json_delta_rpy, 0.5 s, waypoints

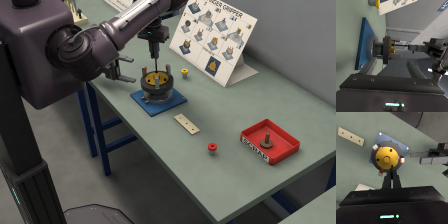R 483 -16 187, -1 0 -100, -35 94 0, 4. L 425 69 107, 34 -94 0, 0 0 100, 86. Base. Camera -347 -1036 963, 51 59 -63, 73 -68 -4

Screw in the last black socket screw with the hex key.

{"right": {"position": {"x": 1.3, "y": 5.6, "z": -0.8}, "rotation": {"roll": 0.0, "pitch": 0.1, "yaw": -67.4}, "grip": 0.00}, "left": {"position": {"x": 0.1, "y": 0.1, "z": 0.0}}}
